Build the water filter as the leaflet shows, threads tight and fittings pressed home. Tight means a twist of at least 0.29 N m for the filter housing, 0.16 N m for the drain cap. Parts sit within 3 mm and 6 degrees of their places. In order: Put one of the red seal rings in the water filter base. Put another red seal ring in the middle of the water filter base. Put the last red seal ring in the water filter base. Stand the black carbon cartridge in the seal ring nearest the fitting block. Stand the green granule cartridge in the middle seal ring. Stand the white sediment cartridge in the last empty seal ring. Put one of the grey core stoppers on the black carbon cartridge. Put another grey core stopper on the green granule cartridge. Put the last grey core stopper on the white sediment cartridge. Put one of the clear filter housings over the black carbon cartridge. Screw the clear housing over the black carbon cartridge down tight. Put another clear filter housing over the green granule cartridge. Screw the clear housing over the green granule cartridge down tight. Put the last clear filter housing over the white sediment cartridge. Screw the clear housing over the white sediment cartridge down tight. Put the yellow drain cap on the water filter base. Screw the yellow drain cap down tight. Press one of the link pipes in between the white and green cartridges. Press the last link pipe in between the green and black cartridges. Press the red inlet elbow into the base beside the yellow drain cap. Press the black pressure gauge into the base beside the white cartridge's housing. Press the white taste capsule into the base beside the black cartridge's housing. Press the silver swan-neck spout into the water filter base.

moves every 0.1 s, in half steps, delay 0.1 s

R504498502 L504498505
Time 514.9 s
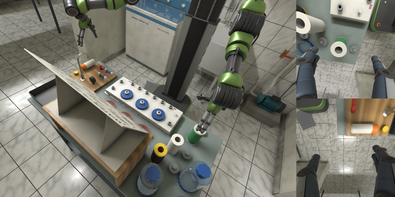C549 R413640495500600500449500414126t500425646i512574647m488574647e483566511 L587639347500600500551500586126t500575645i512426647m488426647e610553406

R502494499497500503500
R499490496493500504500
R494484487485500510500
R487476479476500515500
R482470470469500519500
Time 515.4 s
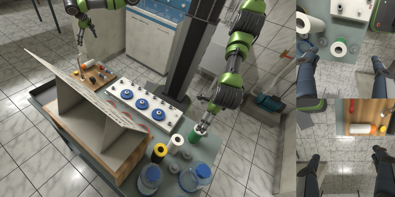C549 R412639494498600497449497414126t500425646i512574647m488574647e485567511 L587639347500600500551500586126t500575645i512426647m488426647e610553406

R478464466463500522500
R480462462462498523500
R484460458463496525500
R495456451469490525500
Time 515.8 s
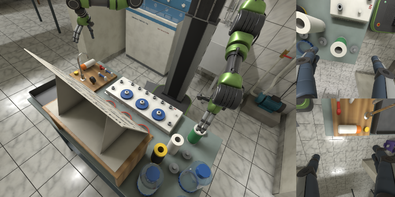C549 R409634489487597479450476417126t500425646i512574647m488574647e489572514 L587639347500600500551500586126t500575645i512426647m488426647e610553406

R508454445474484525500
R522450438483478526500
R536448431491474526500
R546446425497468527500
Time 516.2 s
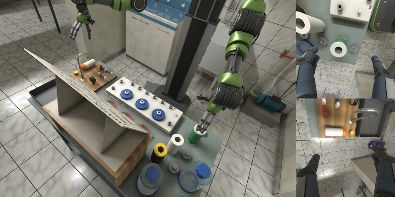C549 R408627480477590464461458418126t500425646i512574647m488574647e495576516 L587639347500600500551500586126t500575645i512426647m488426647e610553406

R553444421501466528500
R559442419504462529500
R562442416507462529500
R563440418507462529500
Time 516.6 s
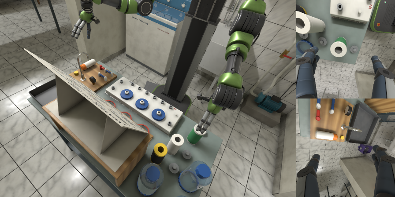C549 R415619468471586459482453414126t500425646i512574647m488574647e504581514 L587639347500600500551500586126t500575645i512426647m488426647e610553406

R562438419507462529500
R562440419508462527500
R562442419508462527500
R562446416507464526500
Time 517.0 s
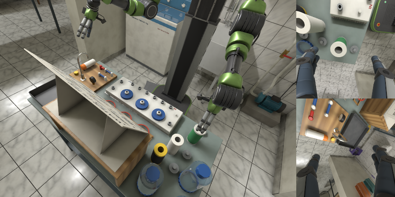C549 R425609455466583456508456411126t500425646i512574647m488574647e512583511 L587639347500600500551500586126t500575645i512426647m488426647e610553406

R562448413507464526500
R564452409507466523500
R566456405509468522500
R567462401509470519500
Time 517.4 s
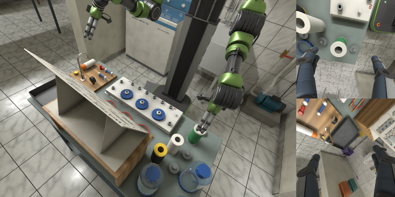C549 R434601441464580453531463413126t500425646i512574647m488574647e517584507 L587639347500600500551500586126t500575645i512426647m488426647e610553406

R569466400507472517500
R569470397509474516500
R569474397508476515500
R569476397509478513500
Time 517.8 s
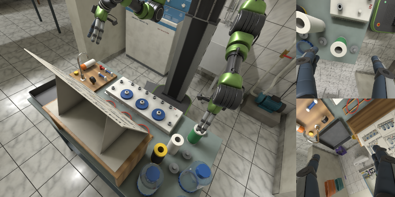C549 R444596425463579451548471417126t500425646i512574647m488574647e520583501 L587639347500600500551500586126t500575645i512426647m488426647e610553406

R571478395509478513500
R571478393509478513500
R569478391509478513500
R568480392509478513500
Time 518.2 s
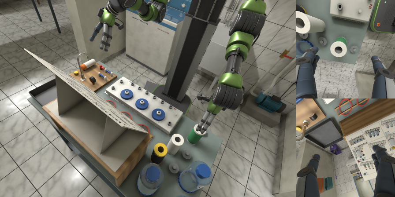C549 R455593408463579451559479422126t500425646i512574647m488574647e523580492 L587639347500600500551500586126t500575645i512426647m488426647e610553406

R569480394510478515500
R571480393510478515500
R572478394509478513500
R571478395509478513500
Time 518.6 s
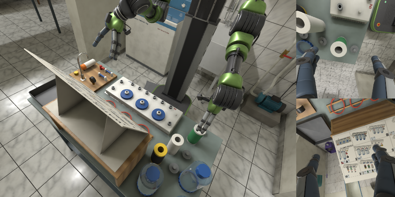C549 R466590391463579451569489429126t500425646i512574647m488574647e526575482 L587639346500600500551500586126t500575645i512426647m488426647e610553406

R569478400508478512500
R558482414506482510500
R544484435505486509500
R527490461502490506500
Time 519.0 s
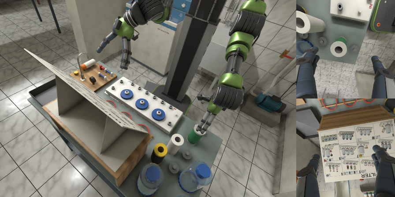C549 R476587375463579451577497437126t500425646i512574647m488574647e530568472 L587639346500600500551500586126t500575645i512426647m488426647e610553406

R514492480
hold
hold
R501500504500500500500
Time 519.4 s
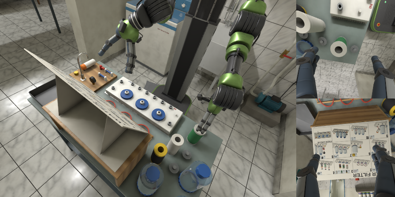C549 R480586369463579451580500440126t500425646i512574647m488574647e531565468 L587639346500600500551500586126t500575645i512426647m488426647e610553406

hold
hold
L497494500497500503500
R500500503500498500500 L493490492493500504500
R501504504503496500500 L485484476484500509500
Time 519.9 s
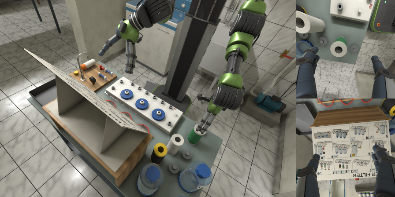C549 R480586369463579451580500440126t500425646i512574647m488574647e531565468 L587639346500600500551500586126t500575645i512426647m488426647e610553407

R503508503504494499500 L473476457475500514500
R507512505506492500500 L464470444466502519500
R508516503507488499500 L460468436463502522500
R510520505508486501500 L461470441465508520500
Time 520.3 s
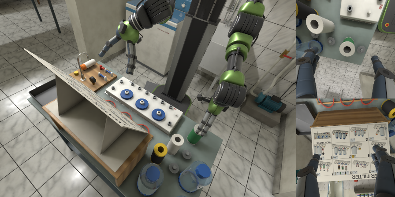C549 R480587369464580451582501442126t500425646i512574647m488574647e531565468 L583637340494599489551512585126t500575645i512426647m488426647e611556408

R512522505510484499500 L469470450468514515500
R514524507510482499500 L478474466473522508500
R515526505511480498500 L487478479479528503500
R515528505511480498500 L495480494483534496500
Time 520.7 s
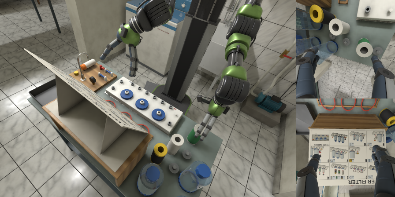C549 R482591369468582453586504449126t500425646i512574647m488574647e532566470 L578632331484595473554531578126t500575645i512426647m488426647e611559411

R514528507513480499500 L502484506489540491500
R514528507513480499500 L506484510491544487500
R517528507513480499500 L509486513492546485500
R515528505511480498500 L509486513493546483500
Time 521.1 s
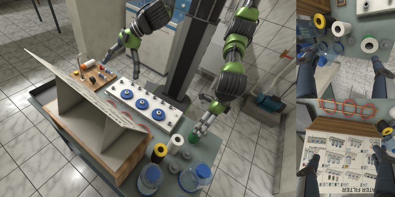C549 R484595370474586455591506459126t500425646i512574647m488574647e532567471 L577630330481593470569535563126t500575645i512426647m488426647e611563415

R515528505510480499500 L509486516493546483500
R515528505510480499500 L509486516493546483500
R514528507513480499500 L509486516494546484500
R515530505513480499500 L509486516494546484500
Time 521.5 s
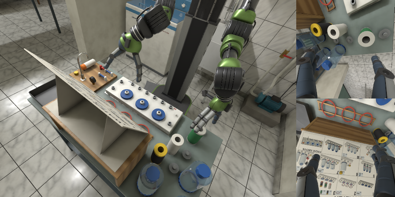C549 R487600370479588458595508470126t500425646i512574647m488574647e532568472 L578628332481594471586530542126t500575645i512426647m488426647e612567419

R515530505513482499500 L508486515492546485500
R515530505513482499500 L509488516492546485500
R517528507511480498500 L508488515491546484500
R517528507511480498500 L509488516493546483500
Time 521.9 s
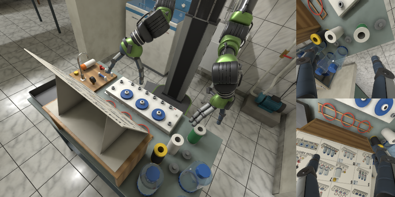C549 R489605371484591463598510480126t500425646i512574647m488574647e533569472 L580626333482594472595524518126t500575645i512426647m488426647e613571424

R517528507511480498500 L508486515493546483500
R515526505511480501500 L509486513494546484500
R514526504511480501500 L509488513495546486500
R515528505513480499500 L509490511495546486500
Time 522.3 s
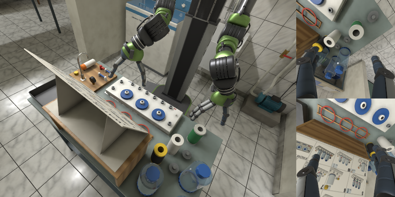C549 R492610371488594467599510492126t500425646i512574647m488574647e533569473 L581625335483595473599515492126t500575645i512426647m488426647e614575428

R515528505511480498500 L508492512497548487500
R515528505511482498500 L506492510498548486500
R515528505510482499500 L506492510499548487500
R515528505513480499500 L505494509501546489500
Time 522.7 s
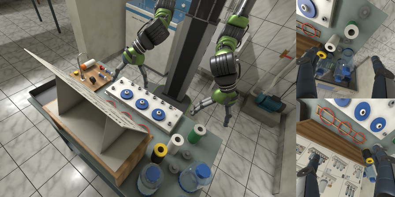C549 R495614372492596473600509503126t500425646i512574647m488574647e533569473 L582623337484596476594508467126t500575645i512426647m488426647e616578432

R515528505513480499500 L504496507504546489500
R515528505513480499500 L504498507504548489500
R515528505511480498500 L504498507504548489500
R515528505511480498500 L504498507504548489500
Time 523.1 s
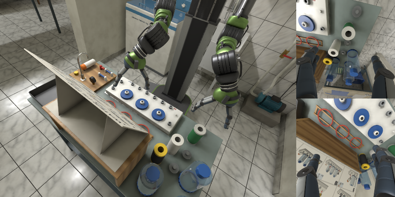C549 R497619372495598479599509514126t500425646i512574647m488574647e533569472 L583623338484597482583503444126t500575645i512426647m488426647e617579434

R515528505510480499500 L502496506504548489500
R515528505511482501500 L502498506504548489500
R517530504511482501500 L504498507504548489500
R517528504513482499500 L502498509504548489500
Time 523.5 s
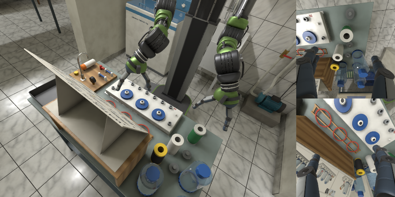C549 R499624373497599484597507525126t500425646i512574647m488574647e534568471 L584623339487598488566500425126t500575645i512426647m488426647e618580436

R517528504511480498500 L502498509504548489500
R517528504511480498500 L504498507504548489500
R515530505511480498500 L504498507504548489500
R515528505511480498500 L502498506504548489500
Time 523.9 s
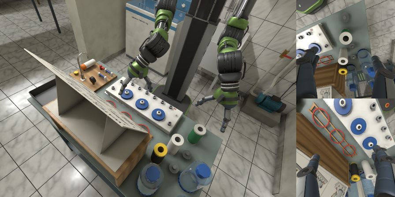C549 R502629373499600491593504535126t500425646i512574647m488574647e534566470 L584623340490599493544498410126t500575645i512426647m488426647e620581437

R512526505510482499500 L501498507504546489500
R511520504508484501500 L501498507504546489500
R510516505508488501500 L501498507504546489500
R508512503506490500500 L502496506505540490500
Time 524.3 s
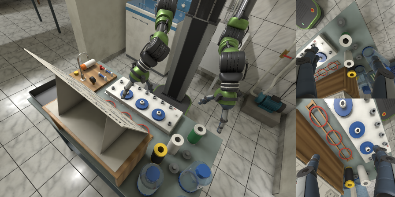C549 R504633373500600497589501545126t500425646i512574647m488574647e534565468 L584623340495600497519498402126t500575645i512426647m488426647e620581437

R507508505 L502496506502530493500
R504504505 L501496504502520496500
hold
hold
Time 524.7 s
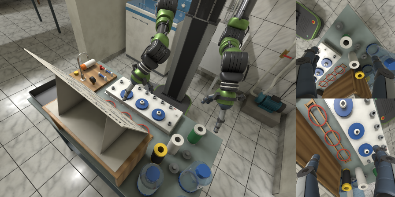C549 R505635373500600500588500548126t500425646i512574647m488574647e534564467 L585623341499600500501500400126t500575645i512426647m488426647e621581437

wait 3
R500498503
hold
L500496506
hold
hold
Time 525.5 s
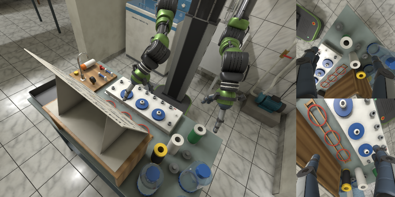C549 R506635373500600500587500549126t500425646i512574647m488574647e534564467 L585623341500600500499500400126t500575645i512426647m488426647e621581437

L500498506
hold
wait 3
R500498506 L501498504 B501500500
R502498509 L502498506 B502500500
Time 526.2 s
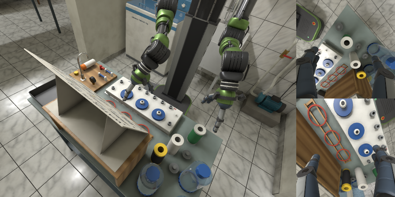C549 R506635373500600500587500548126t500425646i512574647m488574647e534564467 L585623341500600500499500400126t500575645i512426647m488426647e621581437

R504498510 L504498510 B504500500
R506500513 L505498512 B505500500
R508500515 L506498516 B506500500
R509500519 L509498519 B508500500
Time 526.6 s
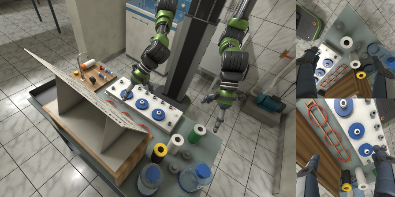C549 R505635373500600500587500549126t500425646i512574647m488574647e534565467 L585623341500600500499500400126t500575645i512426647m488426647e621582437

R511498522 L513498523 B509500500
R512498526 L514498525 B510500500
R515498529 L515498526 B511500500
R516498531 L516498531 B513500500
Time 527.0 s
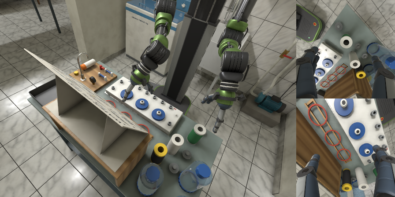C549 R505635373500600499587501549126t500425646i512574647m488574647e533568467 L584623341500600500499500400126t500575645i512426647m488426647e620583436

R518498532 L518498532 B514500500
R519498534 L519500534 B514500500
R520498535 L520498535 B515500500
R522498540 L520498538 B516500500
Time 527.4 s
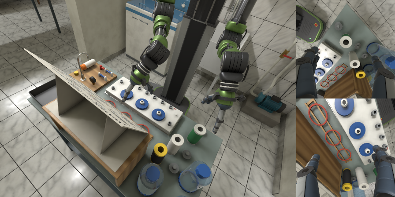C549 R505635372500600499587500548126t500425646i512574647m488574647e532573467 L584623340500600500499500400126t500575645i512426647m488426647e620585436

R523498541 L522498540 B516500500
R523500541502500499500 L523500541 B516500500
R523500541 L523498541 B517500500
R523498541 L524498543 B518500500
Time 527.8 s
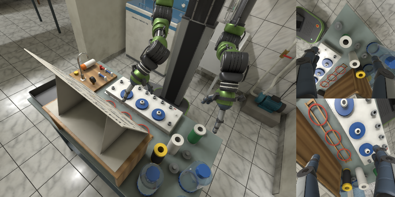C549 R505635372500600500587500549126t500425646i512574647m488574647e530577467 L584623340500600500499500400126t500575645i512426647m488426647e619588435

R523500541 L523498541 B517500500
R523498541 L523500541 B517500500
R524498543 L523498541 B517500500
R523498544 L523498541 B517500500
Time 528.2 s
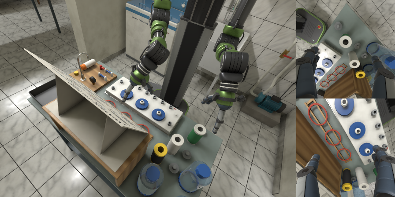C549 R505635372500600500587500549126t500425646i512574647m488574647e528581467 L584623340500600500499500400126t500575645i512426647m488426647e618590435

R522498540 L523498541 B516500500
R520498538 L522498540 B516500500
R520500538 L520498538 B515500500
R520500535 L519498537 B514500500
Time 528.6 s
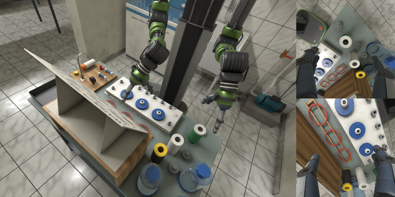C549 R505635372500600500587500549126t500425646i512574647m488574647e526584467 L584623340500600500499500400126t500575645i512426647m488426647e617591435

R519500534 L519500534 B513500500
R518498532 L518498532 B512500500
R516498531 L516498531 B511500500
R515498526 L515498526 B510500500
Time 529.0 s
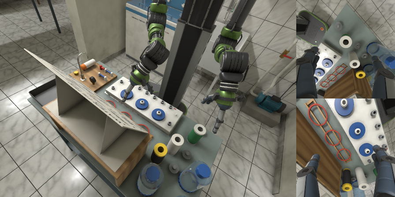C549 R505636372500600500587500549126t500425646i512574647m488574647e524586467 L584623340500600500499500400126t500575645i512426647m488426647e616592435

R513498523 L513498523 B509500500
R511500522 L512498519 B508500500
R509500519 L510498518 B507500500
R508498515 L509500516 B505500500
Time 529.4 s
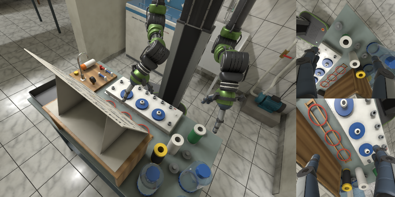C549 R505635372500600500587500549126t500425646i512574647m488574647e523587467 L584623340500600500499500400126t500575645i512426647m488426647e616592435

R505498512 L506498513 B503500500
R504498510
hold
hold
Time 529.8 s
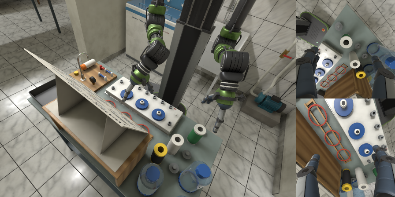C549 R505635373500600500587500549126t500425646i512574647m488574647e522588468 L585623341500600500499500400126t500575645i512426647m488426647e616592435

hold
hold
hold
R500498503 L500498503
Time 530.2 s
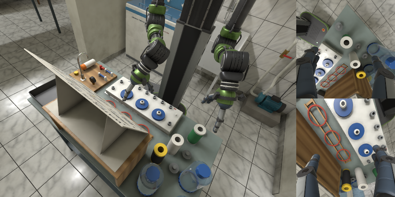C549 R505635373500600500587500549126t500425646i512574647m488574647e522588468 L585623341500600500499500400126t500575645i512426647m488426647e616592435

Re500510497 L500496503e498510494
Re500520497 Le496520493
Re500532494 Le494532487
Re501538492 Le494540484
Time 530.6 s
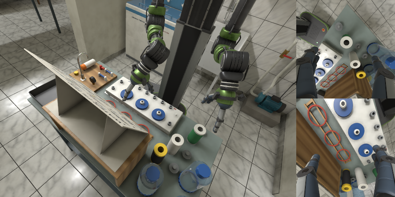C549 R505635373500600500587500549126t500425646i512574647m488574647e522589468 L585623341500600500499500400126t500575645i512426647m488426647e616593435

Re499544490 Le491546481
Re499548487 Le491550478
Re499548487 Le490550477
Re499546487 Le490548477
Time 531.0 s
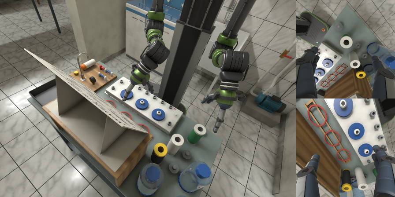C549 R505635373500600500587500549126t500425646i512574647m488574647e522595467 L585622341500600500499500400126t500575645i512426647m488426647e615600433

Re499540487 L500498503e491542478
Re499534487 Le491536481
L500500503
hold
